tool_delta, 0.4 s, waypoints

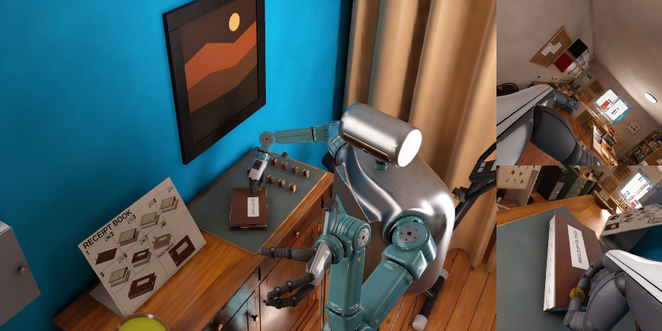R 0 1297 1598, 0 100 1, -57 1 -82, 7, tips 17 31 107, 19 61 107, 7 44 66. L 17 728 636, -99 0 -11, -11 0 99, 96, tips 15 12 123, 21 -106 124, 4 -106 125. Base. Camera 1339, -2 59 81, 100 3 0

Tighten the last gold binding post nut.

R502498500500500594493t501506497i500494497m500501497 L500499500 B500500500
